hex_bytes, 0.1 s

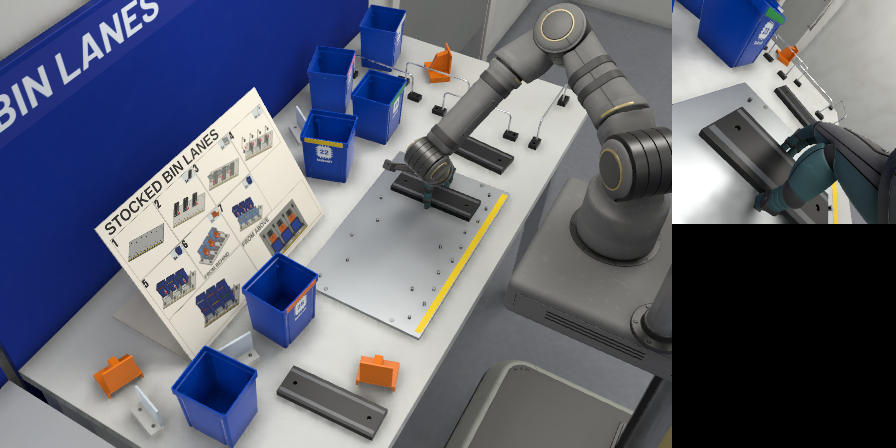R 196 1139 1129, -2 100 1, 52 0 85, 58, tips 12 2 105, 17 72 105, 3 73 104. Base. Camera 1159, -1 74 68, 100 1 0

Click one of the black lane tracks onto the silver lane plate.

80082E7578008008001498017C580080084680180083C80D800800800
